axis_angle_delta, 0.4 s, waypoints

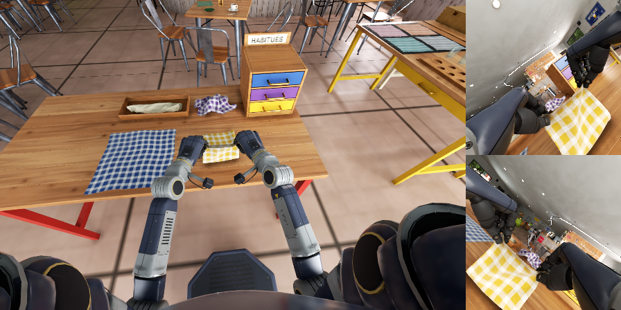R 533 -68 137, 61 23 -76, 71 27 65, 0, tips 15 41 125, 22 51 126, 2 48 125, -13 47 122, -28 49 109. L 529 62 135, 62 -22 -75, -71 26 -66, 0, tips 15 -43 125, 20 -56 127, 4 -51 126, -13 -47 122, -28 -49 110. Base. Head -6 54. Camera 104 -7 663, 58 -6 -81, -10 -100 0

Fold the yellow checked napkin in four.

right position: 5.9 0.1 0.1; rotation: -0.24 0.97 -0.08 3.7; thumb: 0.4 3.4 -1.7; index: -0.3 -1.9 -0.9; middle: 0.2 -0.8 -0.4; ring: 0.0 0.1 0.0; little: 0.0 0.1 0.0
left position: 5.8 0.0 0.1; rotation: 0.26 0.96 0.02 3.6; gripper: 0.1; thumb: 0.4 -3.3 -1.6; index: -0.1 2.3 -0.9; middle: 0.0 1.0 -0.5; ring: 0.0 -0.1 0.0; little: 0.0 -0.1 0.0
base: 0.0 0.0 0.0
